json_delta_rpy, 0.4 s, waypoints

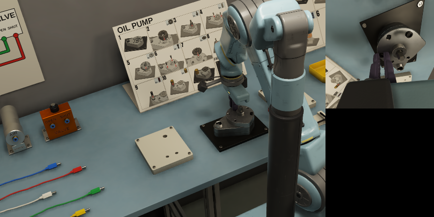R 479 -28 71, 0 -1 -100, -99 11 -1, 8. Camera -518 540 972, 75 -25 -61, -40 -91 -12

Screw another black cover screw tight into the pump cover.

{"arm": {"position": {"x": -3.0, "y": -2.7, "z": -0.9}, "rotation": {"roll": 0.1, "pitch": 0.0, "yaw": -54.9}, "grip": 0.00}}
